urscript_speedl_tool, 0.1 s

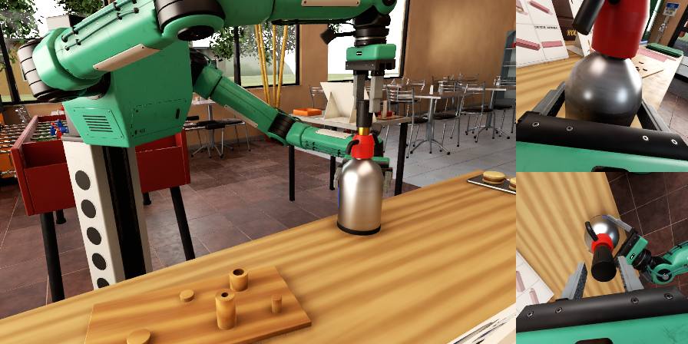R 232 82 727, 0 100 2, -28 -2 96, 48. L 229 264 727, -39 14 -91, -92 0 40, 99. Camera 370, -1 29 96, 100 4 0

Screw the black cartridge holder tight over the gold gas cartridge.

speedl(in_tool([0.000, -0.001, 0.000, -0.04, -0.01, -2.24]), a=5) # right
rq_move(143) # right
speedl(in_tool([0.000, 0.000, 0.000, 0.00, 0.00, 0.00]), a=5) # left
rq_move(48) # left
